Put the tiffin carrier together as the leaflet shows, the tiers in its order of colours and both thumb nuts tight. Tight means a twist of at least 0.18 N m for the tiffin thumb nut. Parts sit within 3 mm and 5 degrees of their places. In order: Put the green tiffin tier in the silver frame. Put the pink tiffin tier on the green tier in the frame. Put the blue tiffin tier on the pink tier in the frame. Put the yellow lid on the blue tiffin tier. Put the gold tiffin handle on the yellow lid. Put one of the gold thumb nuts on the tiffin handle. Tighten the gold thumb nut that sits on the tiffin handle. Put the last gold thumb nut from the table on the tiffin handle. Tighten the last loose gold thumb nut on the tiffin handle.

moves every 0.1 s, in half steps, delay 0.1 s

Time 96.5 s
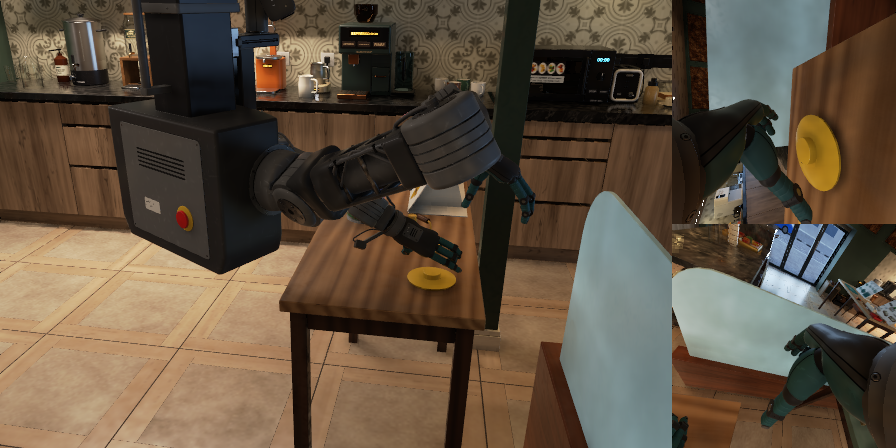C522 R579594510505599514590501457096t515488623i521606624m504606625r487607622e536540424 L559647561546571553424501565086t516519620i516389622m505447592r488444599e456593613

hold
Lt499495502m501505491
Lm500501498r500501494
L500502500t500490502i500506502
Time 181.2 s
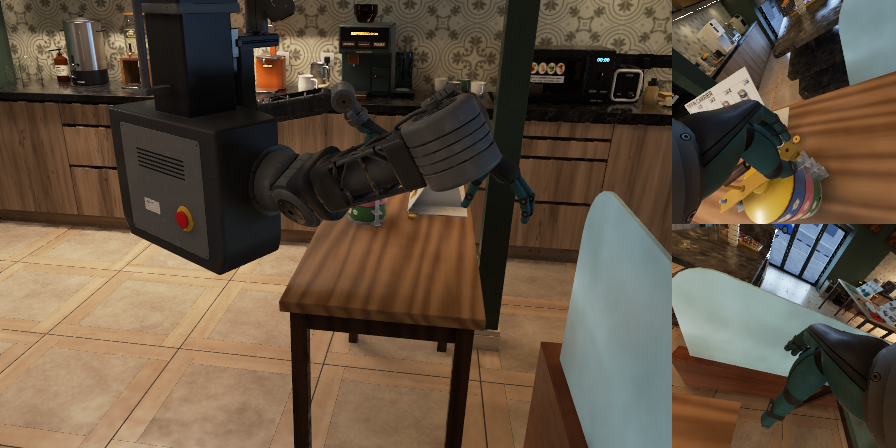C522 R579594510505599514590501457096t515488623i521606624m504606625r487607622e536540424 L532612651500600500413500450034t516477625i524429626m506429625r490460565e420581639

L502500500500390500500
L502500502502386500500r500500501
L502500502502394500500
L502506500500432500500
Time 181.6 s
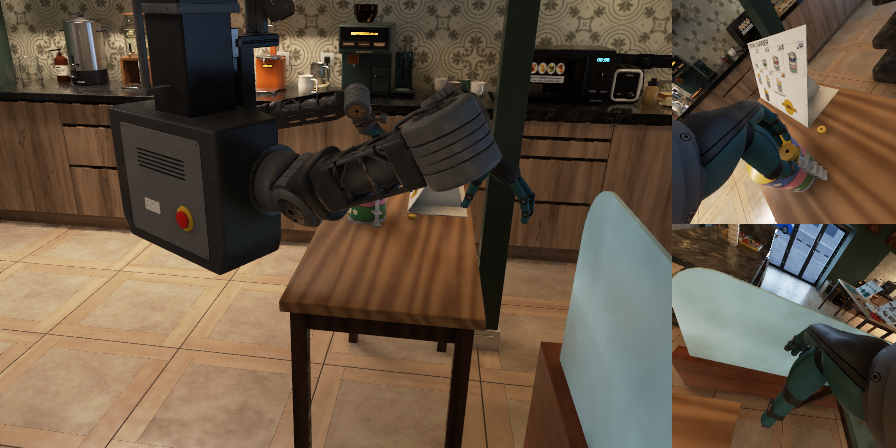C522 R579594510505599514590501457096t515488623i521606624m504606625r487607622e536540424 L533612651501600501469501405033t516477625i524429626m506429625r490460566e432579634

L500508500500472502500
L498508502
hold
hold
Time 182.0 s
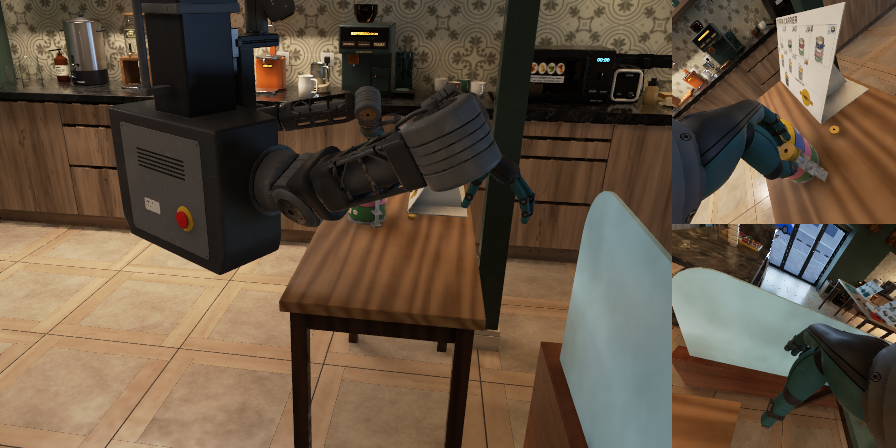C522 R579594510505599514590501457096t515488623i521606624m504606625r487607622e536540424 L533613651500600500474500403033t516477625i524429626m506429625r490460566e435580633

hold
Lt499498500i500503500m500501500
L502500498t499488500i500514500m500512500
L503500497
L503498497t500489500i500508500m500512500
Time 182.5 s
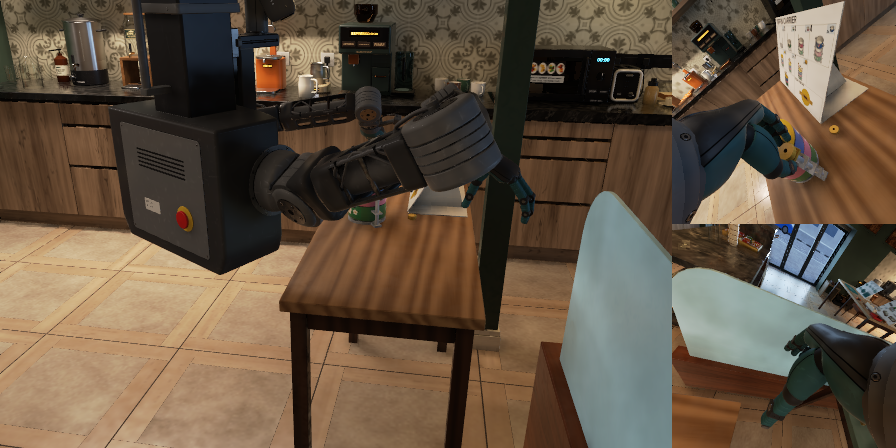C522 R579594510505599514590501457096t515488623i521606624m504606625r487607622e536540424 L533613651500600500474500403021t514473625i525436627m506436626r490460566e436580632

Lt502493498i499506498m500503498
Lt503481493i497511495m500508495r500500498
Lt504470488i496516493m499513492r500500497
Lt504468487i496518493m499515492
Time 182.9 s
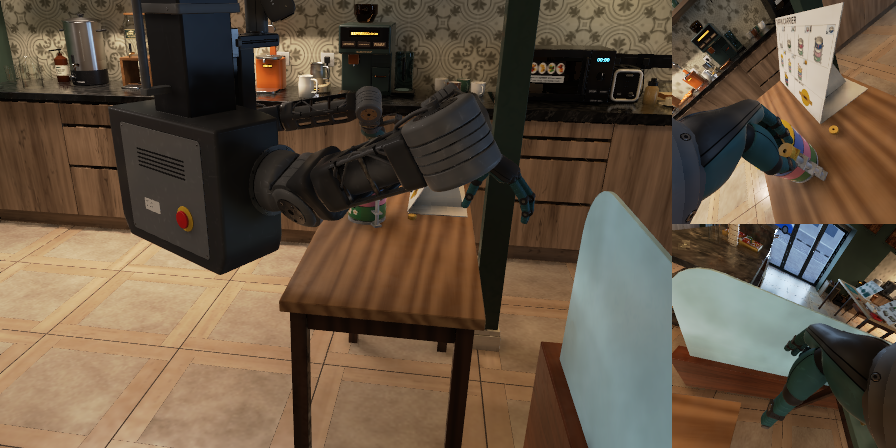C522 R579594510505599514590501457096t515488623i521606624m504606625r487607622e536540424 L533613651499600500474500403020t514471625i524437626m506436626r490460565e436580632

Lr500500497
Lm500515493r500500497
hold
Lt505470487r500500497
